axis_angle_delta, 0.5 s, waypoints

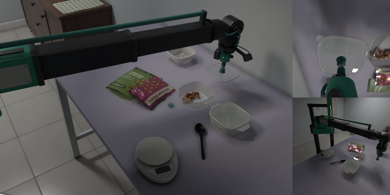R 867 580 67, 0 0 -100, -41 -91 0, 0. Camera 749 -403 681, -15 77 -62, 98 19 0

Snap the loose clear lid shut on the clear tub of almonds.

position: -7.1 -9.2 1.9; rotation: 0.05 -0.08 1.00 1.0
